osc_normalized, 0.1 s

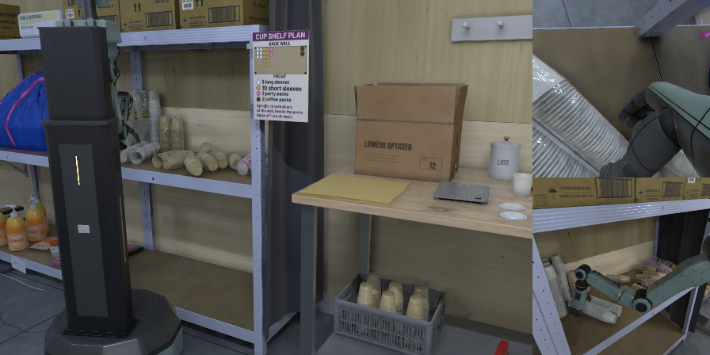R 700 154 904, 28 -47 -84, -4 86 -50, 78, tips 19 7 149, 27 105 150, 5 104 150, -16 105 145. Base. Camera -1814 -900 1326, 97 11 -23, 11 -99 -1

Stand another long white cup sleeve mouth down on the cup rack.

[0.006, -0.024, -0.042, 0.000, 0.000, 0.000, -0.36, 0.000, 0.000, 0.000, 0.000, 0.000, 0.000, 0.000, 0.000, 0.000, 0.000, 0.000, 0.000, 0.000, 0.000, 0.000]
